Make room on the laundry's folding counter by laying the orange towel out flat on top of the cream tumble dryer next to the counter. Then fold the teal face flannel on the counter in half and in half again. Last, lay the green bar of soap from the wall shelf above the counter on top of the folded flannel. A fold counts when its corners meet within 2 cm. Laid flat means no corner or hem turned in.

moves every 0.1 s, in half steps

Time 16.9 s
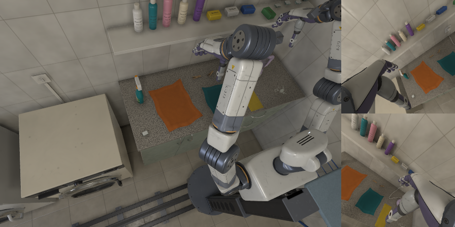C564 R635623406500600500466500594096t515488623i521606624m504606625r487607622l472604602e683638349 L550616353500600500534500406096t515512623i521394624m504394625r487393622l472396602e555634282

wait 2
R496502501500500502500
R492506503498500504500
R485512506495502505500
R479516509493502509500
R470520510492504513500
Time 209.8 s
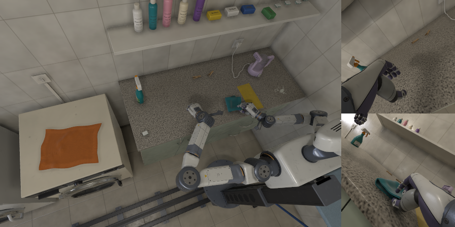C564 R664792406453574548447433553007t515531624i516562626m506543574r490540566l479539560e782756373 L570758375507599512534509406047t515485625i521422625m504422625r487422622l472420609e543707269

R502496500t500504500i501493500
R502494496t500504500i501494500
R504494497i501493500
R505494495t500504500i501493499
Rt500505500i501492499
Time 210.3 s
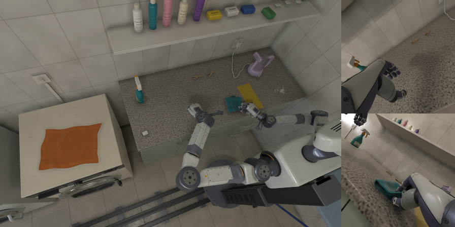C564 R665791405453574548447433553000t516534625i516556627m506544575r490540566l479539560e782755373 L570758375507599512534509406047t515485625i521422625m504422625r487422622l472420609e543707269

R502498498i501492498
Rt500507500
Rt500509497i501491497
Rt501521492i503479491m500500497r500500498l500500498
Rt503533485i506467483r500500497
Rt504537482i507465480m500500497l501500497
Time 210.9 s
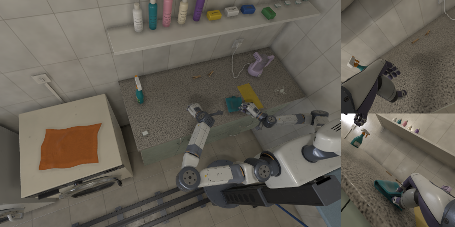C564 R665790405453574548447433553000t517535625i518553626m506544572r490540564l479539558e783755373 L570758375507599512534509406047t515485625i521422625m504422625r487422622l472420609e543707269

Rm500500497r500500497l501501497
R500496502t503536483m500500497r500500497
R499488506m500500497l500500498e499488510
R498484512m500500497r500500497l500500498
R500486518m500500497l500500498
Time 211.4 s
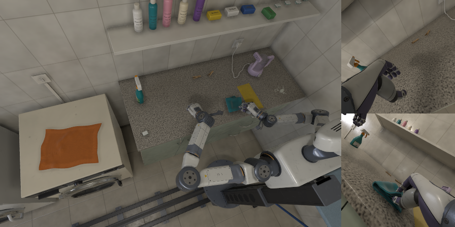C564 R665789406453574548447433553000t516536625i516553626m506544568r491540561l479540555e783753374 L570758375507599512534509406047t515485625i521422625m504422625r487422622l472420609e543706269

R501492522m500500497r500500497l500501498
R501496526m500500497l500501498
R501498522m500500497r499501498
Rm500501498l500501498
hold
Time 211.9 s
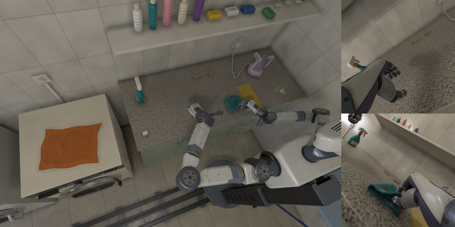C564 R665788411453575547447433553000t516536625i516553626m506544564r490541557l479541552e783752375 L570758375507599512534508406047t515485625i521422625m504422625r487422622l472420609e543706269

Rm500501499r500501499l500501499
Rr500502499
hold
hold
Rt513534484i506472486
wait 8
R496504498
R491508493
R489514491
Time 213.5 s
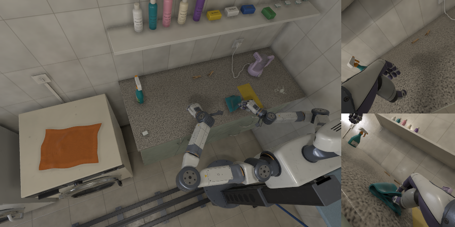C564 R664789410453574547447433553000t516536625i516553626m506545563r490543556l478542551e782752375 L570758375507599512534509406047t515485625i521422625m504422625r487422622l472420609e543706269

R493514491
R497516492
R499514492
R501510494
hold
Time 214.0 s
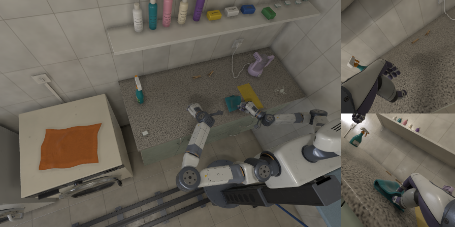C564 R664792408453574548447433552000t516536625i516553626m506545563r490543556l478542551e781755374 L570758375507599512534509406047t515485625i521422625m504422625r487422622l472420609e543706269

hold
hold
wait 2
Rt498495499i501500498m500499512r500498510l501497509
Rt496489499i498517498
Rt496488499i498520497
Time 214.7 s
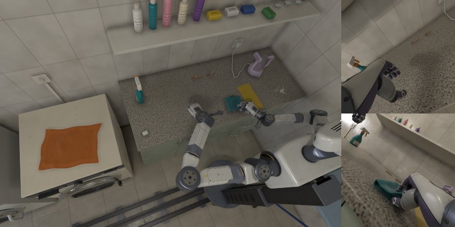C564 R664792408453574548447433552002t517533624i516556625m506543572r490540563l479539557e781755374 L570758375507599512534509406047t515485625i521422625m504422625r487422622l472420609e543706269

Rt496489499i498521498m500500502r500500502l500500502
Rt500498500i499504501m500500501r500500501
Rt501502501i500495502m500499500
Rt501504501i500492502
Ri501494500
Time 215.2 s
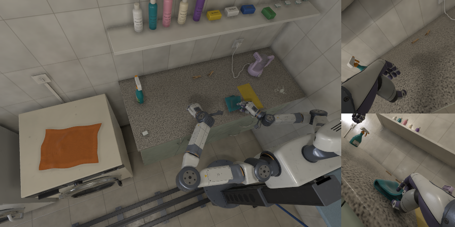C564 R664792408453574548447433553013t514527625i515568626m506543574r490540566l479539559e781755374 L570758375507599512534509406047t515485625i521422625m504422625r487422622l472420609e543706269

Ri500497500m500501500
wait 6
R498500500
R498500498
R501500496
R501500492
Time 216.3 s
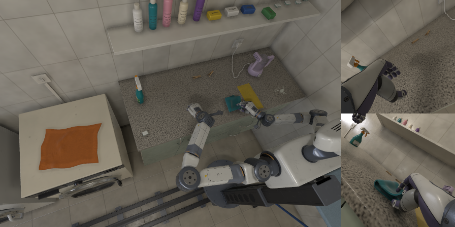C564 R663792408453574548447433553012t515528625i515566626m506544574r490540566l479539559e781755374 L570758375507599512534509406047t515485625i521422625m504422625r487422622l472420609e543706269

R503500490
R501500492
hold
hold
hold
